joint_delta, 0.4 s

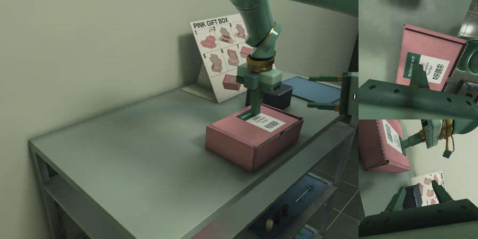R joints 59 52 -118 132 -30 -90 48, 389 -134 945, 92 36 -13, 14 0 99, 68. L joints 108 8 -128 89 -90 61 145, 470 28 914, 0 -6 -100, -100 0 0, 0. Torso joints 353. Base. Camera 42 743 1290, 64 -62 -45, -70 -72 1

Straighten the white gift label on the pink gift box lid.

R554620457499410594557520 L505501495534487491536500
